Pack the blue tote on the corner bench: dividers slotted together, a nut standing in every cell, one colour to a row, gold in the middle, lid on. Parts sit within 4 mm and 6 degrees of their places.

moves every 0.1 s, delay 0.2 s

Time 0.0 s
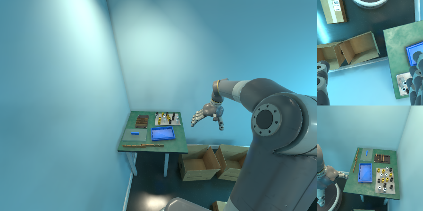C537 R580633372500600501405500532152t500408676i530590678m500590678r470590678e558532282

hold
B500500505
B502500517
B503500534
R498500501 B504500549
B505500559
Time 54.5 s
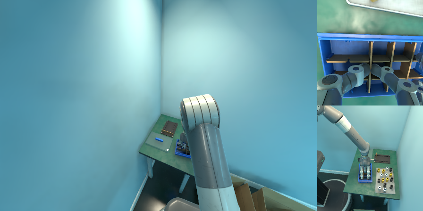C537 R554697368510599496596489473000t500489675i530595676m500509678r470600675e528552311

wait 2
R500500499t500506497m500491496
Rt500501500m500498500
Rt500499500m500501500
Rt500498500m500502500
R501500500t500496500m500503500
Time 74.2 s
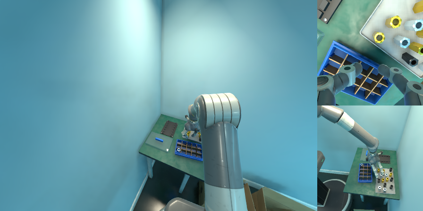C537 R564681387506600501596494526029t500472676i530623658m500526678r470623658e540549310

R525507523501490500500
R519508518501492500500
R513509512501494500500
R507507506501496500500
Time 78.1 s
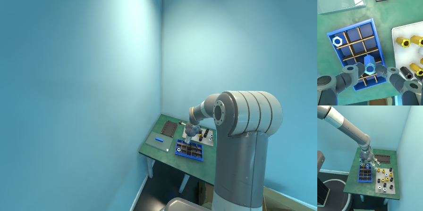C537 R556675371504600505556493583018t500478675i530608671m500520677r470598676e546538296

R488507484499493500500
R491508488499495500500
R495506493499497501500
R499502498
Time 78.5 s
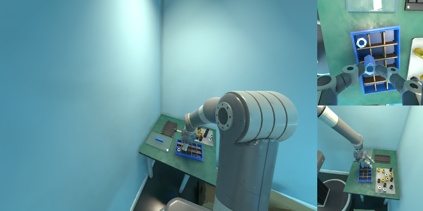C537 R548678361503600505542494590018t500478675i530608671m500520677r470598676e544536291

R500500499
hold
hold
R501508499501499499500
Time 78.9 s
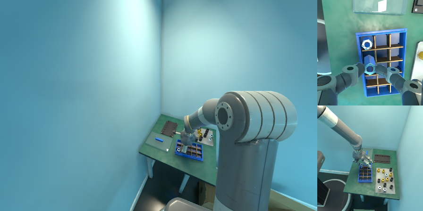C537 R546680359502600505540495592018t500478675i530608671m500520677r470598676e544536291

R501517498501499498500
R500522498
R500521500
R501517500
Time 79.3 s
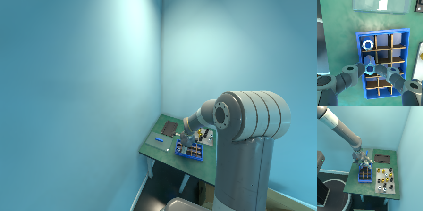C537 R547683358504600505539494592018t500478675i530608671m500520677r470598676e544537294

R501511500
R500505500
hold
hold
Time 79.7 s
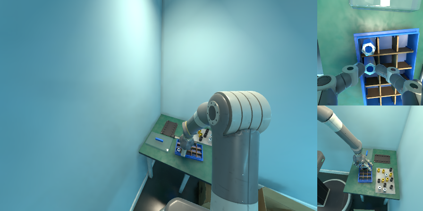C537 R547691358504600505539494592018t500478675i530608671m500520677r470598676e543541299

R501500500t500510497m500486495r500501499
Rt500503499m500495499r500500499
R500500500t500499500m500501500r500500501
Rt500498500m500502500r500500501
Rt500496500m500502499
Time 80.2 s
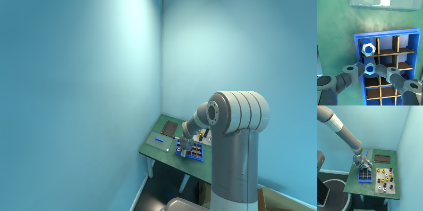C537 R547692358504600505539493592019t500478675i530608671m500520678r470598675e543541300

Rr500502499
Rr500502499
Rm500501500r500504498
R500498500t500499500i500508494m500502501r500513491
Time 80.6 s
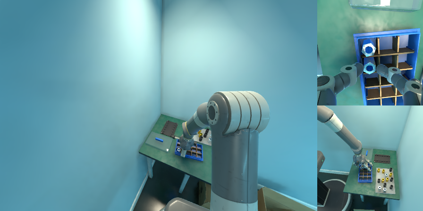C537 R547692358504600505539493592024t500475675i530608671m500523677r470596677e543541300

R501490500t500499500i500512491r500520486
R505482502501498500500i500512490
R519480510500496500500t500499500i500509492m500501500
R533484518499494500500i500506494
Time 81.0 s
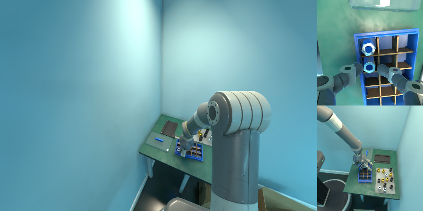C537 R547690358504600506539493592027t500473675i530614666m500524678r470606671e543540298

R544489523500492501500i500505496r500505496
R550492525500490501500r500505496
R553494527500490500500r500505496
R552497529500490500500r500505496
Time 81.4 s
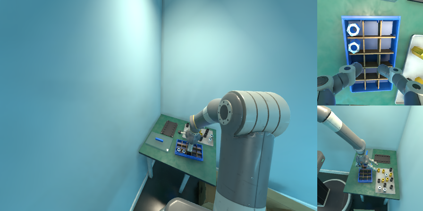C537 R560683365503600506530493595029t500473676i530623658m500525678r470616665e551539297

R552500527500490500500r500505495
R553501525500491500500r500504496
R550502524500491500500r500505496
R546504523501492500500
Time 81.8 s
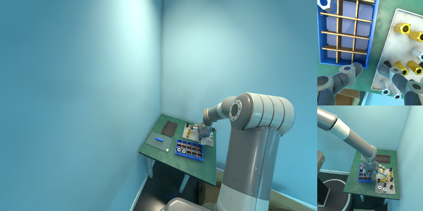C537 R583681377502600506515494599029t500473676i530625657m500525678r470621660e564546303

R542505521501493500500r500504496
R537506518501493499500
R529507516501494499500
R523507513500496500500
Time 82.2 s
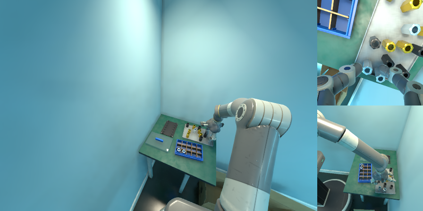C537 R604683388500600506502494600029t500473676i530625657m500525678r470624657e576556310

R517507509500497500500
R511507506
R505504503501499499500
hold
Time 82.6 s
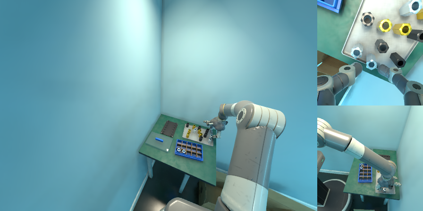C537 R615686393500600505494495600029t500473676i530625657m500525678r470625657e582564314

hold
hold
R499506501500502500500
R499512501500503500500
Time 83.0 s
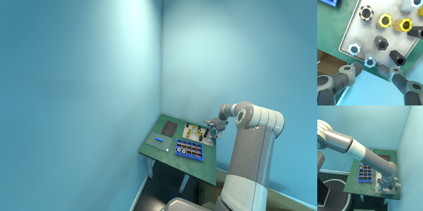C537 R617687394500600506493494600029t500473676i530625657m500525678r470625657e583565315

R499513500500502500500
R500510499
R500505499
R500501500
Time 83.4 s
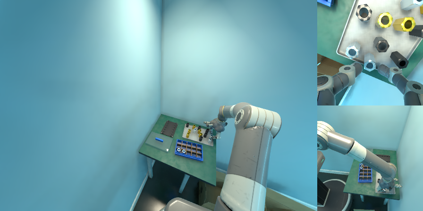C537 R616691394500600506496494600029t500473676i530625657m500525678r470625657e583567316

hold
hold
Rt500504500m500495500
hold
Rt500504500
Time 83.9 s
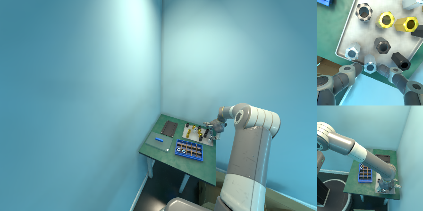C537 R616692394501600506497494600029t500473676i530625657m500525678r470625657e583568316

Rt500504500m500495500
Rt500504500m500500499
Rt500502499m500495498r500499501
Rt500506497i500497503m500487495r500495505
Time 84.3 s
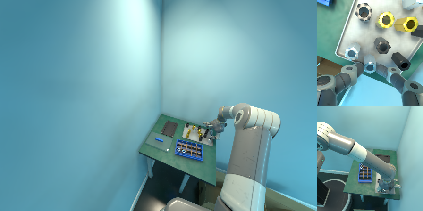C537 R616692394501600506497494600021t500477676i530625657m500521678r470625657e583568316

Rt500511496i500493506m500480493r500493506
R500494500t500512495i500492506m500480492r500493506
R500484501i500492506r500492506
R497472499t500513496i500492506m500481493r500492506
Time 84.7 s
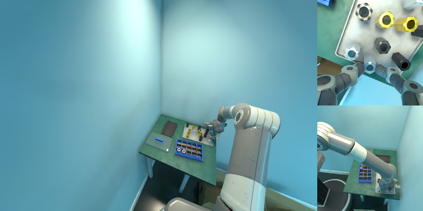C537 R616692394500600506497494600018t500477675i530620661m500519677r470620661e583568316

R493464495500501500500i500492505r500492506
R481465487500502501500i500492505r500492505
R465475477500503501500i500492505r500492505
R455485471499504500500i500492505r500493504
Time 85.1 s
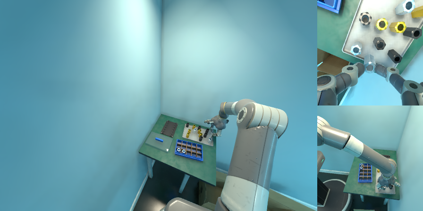C537 R614679393501600507498493600018t500478675i530610668m500519678r470611668e581561313

R452491469499504500500i500492505r500493504
R451495468499504500500i500493504
R451497467499504500500
R451499469499504500500i500498501r500497501
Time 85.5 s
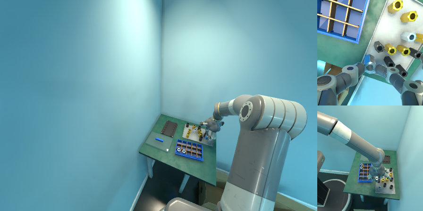C537 R594673380501600507503493600018t500478675i530601674m500520678r470602673e570547302

R452502471499504501500
R456504473499503501500i500499500r500497501
R463505476499503501500r500496501
R469506480500503500500
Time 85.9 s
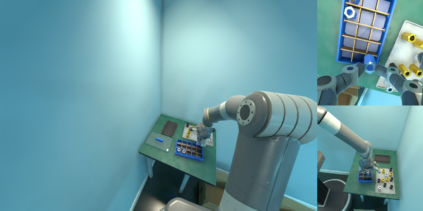C537 R573674366501600506510494599018t500478675i530598676m500520678r470598675e559538293

R475508483500502500500i500498501
R482508487499501501500
R488508491499501501500
R492506495
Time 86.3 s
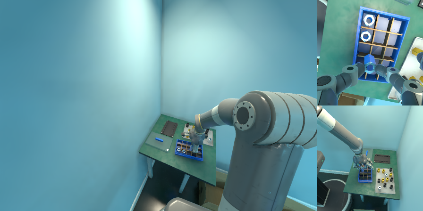C537 R560677358502600506513494599018t500478675i530596676m500520678r470594676e553535288

hold
hold
hold
R501509499
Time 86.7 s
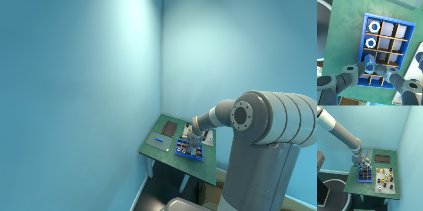C537 R557679356501600506514494599018t500478675i530595677m500520678r470594676e552535289

R501518498500500501500
R501522499
R500521500
R500517500
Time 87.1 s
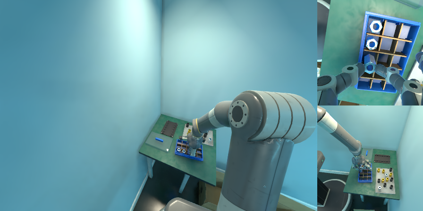C537 R557684356500600505514495599018t500478675i530595677m500520678r470594676e553536291

R500512500
R500506500
hold
hold
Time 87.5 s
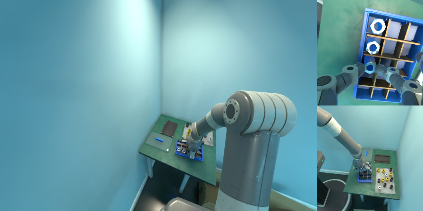C537 R557691356500600505514495599018t500478675i530595677m500520678r470594676e554540297

Rt500509497m500485495
Rt500503499m500495498
R500500500t500499500m500501500
Rt500498500m500502500
Rt500497500m500503500
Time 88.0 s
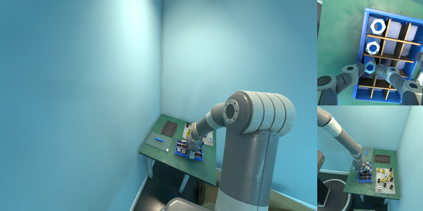C537 R557691356500600506514494599019t500478676i530595677m500520678r470594676e554540298

Rt500496500
Rt500497500i500504498m500503500r500504498
Ri500516491r500515492
R501498500i500520488r500522488
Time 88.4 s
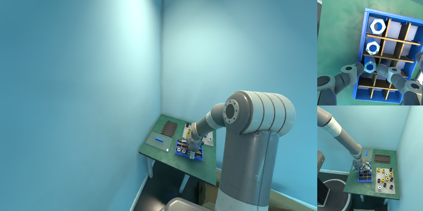C537 R557691356500600506514494599025t500475676i530595677m500523678r470594676e554540298

R501491502500499500500t500499500i500519487r500520488
R503484507500498500500i500515489r500513491
R509482519500494500500i500510492r500509493
R516485532500490500500i500506495r500507495
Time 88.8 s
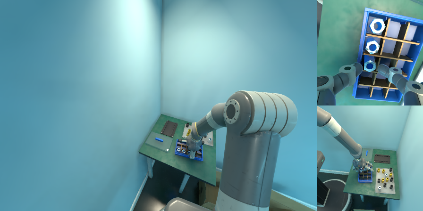C537 R557690356500600506513494599028t500473676i530613666m500525678r470614665e554540297

R520489542500488500500i500503497
R521491548500486500500
R523494550500485499500r500501499
R524498551500486499500
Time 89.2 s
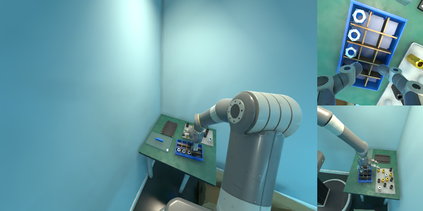C537 R563683369500600506500494600029t500472676i530623658m500525678r470624658e558542299

R523501549501487500500
R521503544501487500500
R518504538501489500500
R516506534501490500500
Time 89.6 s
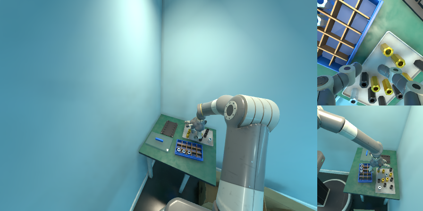C537 R574681391499600505478495597029t500472676i530624657m500525678r470623659e565553311

R514507529501492499500
R511508524501494499500
R507508516501495500500
R505507510501496500500
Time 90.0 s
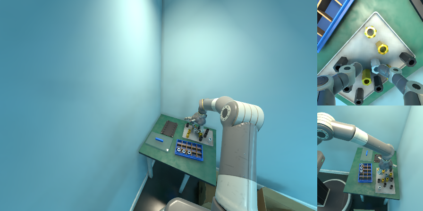C537 R581684407498600505463495593029t500472676i530624657m500525678r470623659e570565320

R503504504
R500501501
hold
hold
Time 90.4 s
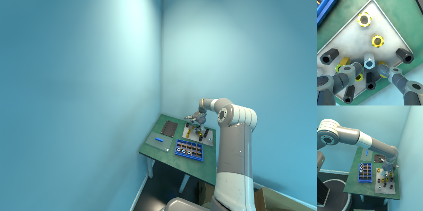C537 R584687412498600505457495590029t500472676i530624657m500525678r470623659e572571324

R500506501500498500500
R501512501501496500500
R501514500
R500511499
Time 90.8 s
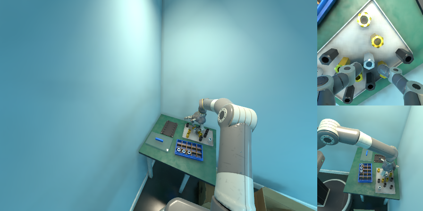C537 R584688412498600505456494590029t500472676i530624657m500525678r470623659e572571324

R499505500
hold
hold
hold
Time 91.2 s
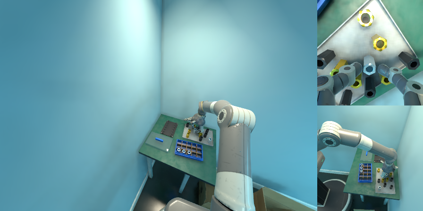C537 R584693412498600506454494589029t500472676i530624657m500525678r470623659e573573325

R500500500t500505500m500495500
hold
Rt500505500m500495500
Rt500499500m500495500
Rt500502500m500496499
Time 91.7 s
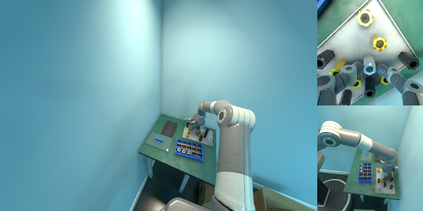C537 R584693412498600506454494589022t500476676i530624657m500521678r470623659e573573325

Rt500507498i500498502m500489496r500499501
Rt500513495i500495505m500483493r500495504
Rt500515495i500492506m500481492r500491507
R500494500t500515495i500492506m500480492r500492507
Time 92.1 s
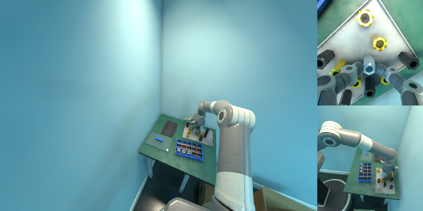C537 R584693412498600506454494589019t500476676i530623658m500519678r470622659e573573325

R500483500t500514495i500492506r500492506
R498473494500502500500i500492505r500492505
R495468484500506500500i500492505r500492505
R491470470499510500500i500492505r500492505
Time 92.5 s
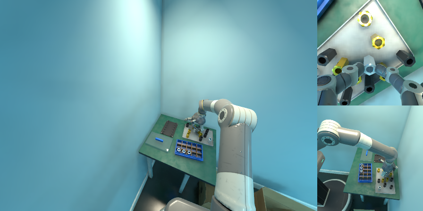C537 R583688412498600506455493589018t500478676i530614665m500519678r470612667e572571324

R487477454499513500500i500492505r500492505
R484485444500516500500i500492504
R483491441500517500500i500492504
R484495444499516500500i500493504
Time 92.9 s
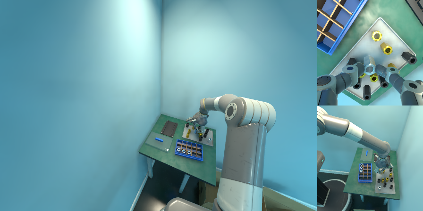C537 R579677396499600507470493595018t500478676i530604671m500519678r470602673e568556313

R485497447498515500500
R487500452498514501500
R488503457499513501500
R490506464499511500500
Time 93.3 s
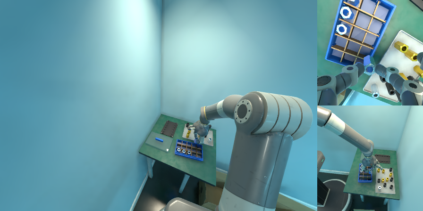C537 R572675372501600507495493600018t500478676i530596676m500519678r470600675e561541297

R492507470499509500500
R494507477499506500500
R495508484499504500500
R497507490499503500500
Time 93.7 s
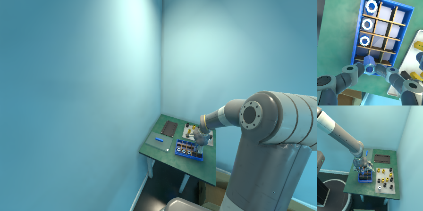C537 R568677356502600507511493599018t500478676i530595676m500519678r470600675e557535288

R499503496
hold
hold
hold
R500508500501500500500
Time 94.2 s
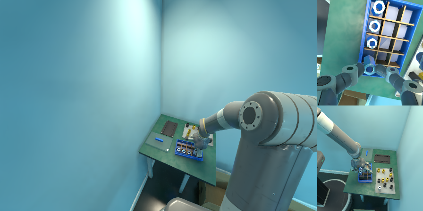C537 R566679353502600506514494599018t500478676i530595676m500519678r470600675e556535287

R501516501
R501520501501500500500
R500520500
R499516499
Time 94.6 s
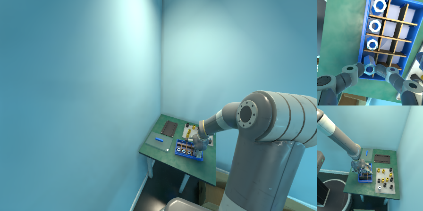C537 R567684353502600507514493599018t500478676i530595676m500519678r470600675e556536290

R500511500
R500505500
hold
hold
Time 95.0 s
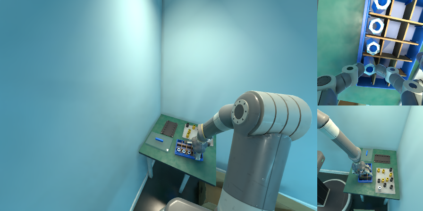C537 R567691353502600507514493599018t500478676i530595676m500519678r470600675e558539295

R500500500
Rt500510496i500499500m500485494
Rt500503499i500499500m500495498
Rt500499500i500501500m500501500
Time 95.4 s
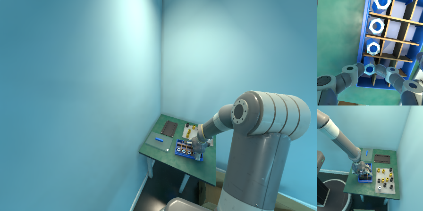C537 R566691353502600507514492599018t500478676i530595676m500519678r470600675e558539295

Rt500498500i500501500m500502500
Rt500497500m500503500
Rt500496500i500501499m500504500r500502499
Rt500498500i500505497r500504497
Rt500498500i500516491r500513492
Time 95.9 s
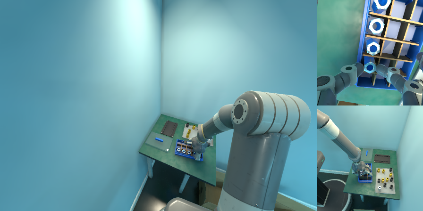C537 R566691353502600507514492599024t500475676i530596676m500522678r470600675e558539295

R500499500i500520488r500518488
R503491502i500519487r500515489
R508482506i500513490r500510492
R519480514500501500500i500509493r500507494
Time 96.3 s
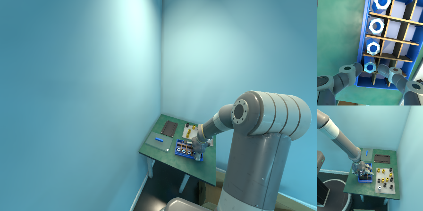C537 R567690353502600507514493599029t500473676i530612666m500525678r470615665e558539295

R531483523500502500500r500505495
R541490531499502501500i500503498r500503497
R547495536499502501500
R546499535499502500500
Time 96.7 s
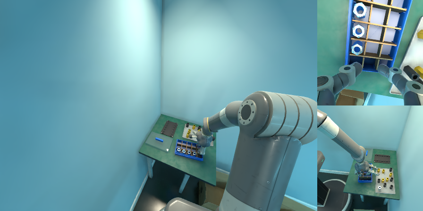C537 R577682361502600507516492598029t500472676i530624657m500525678r470623658e560538293

R543500533500502500500
R537502529
R532505525501501499500
R526508520
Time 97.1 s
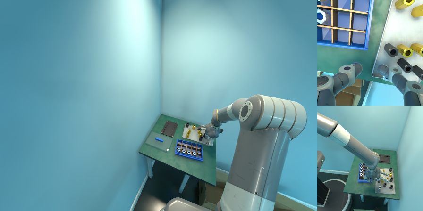C537 R597682376501600506519494598029t500472676i530625657m500525678r470624657e570547302

R521508516500501500500
R515509510500501500500
R510509506
R504505503
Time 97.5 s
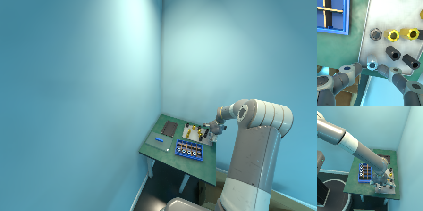C537 R607685385501600505520495598029t500472676i530625657m500525678r470624657e576555309

R501501501
hold
hold
R500506499500503500500
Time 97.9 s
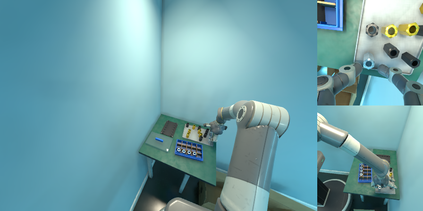C537 R609687386501600505520494598029t500472676i530625657m500525678r470624657e578558311

R500512499500506500500
R500513499
R499510499
R500505499
